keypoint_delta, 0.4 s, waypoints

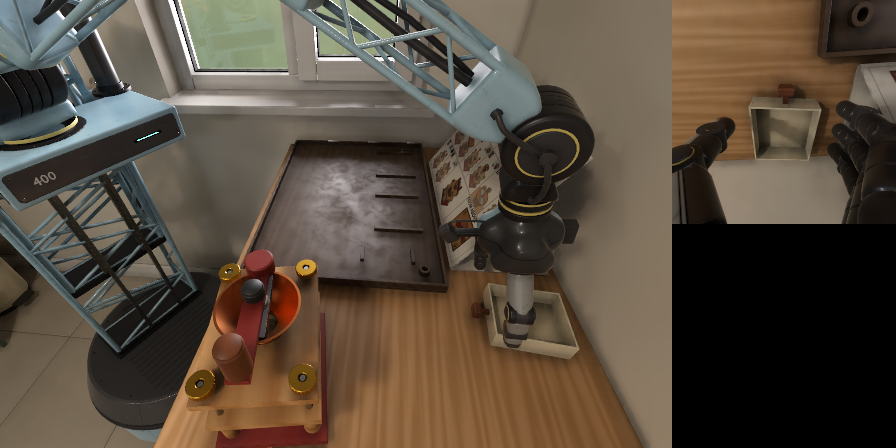R 262 436 317, 17 98 -2, 22 -2 97, 122, tips 0 -73 176, 30 71 178, 0 72 178, -30 71 178. Camera 1364, -2 66 75, 100 3 0

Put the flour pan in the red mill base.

R500543500502501505498501497t500499500i500500500m500499500r500500500
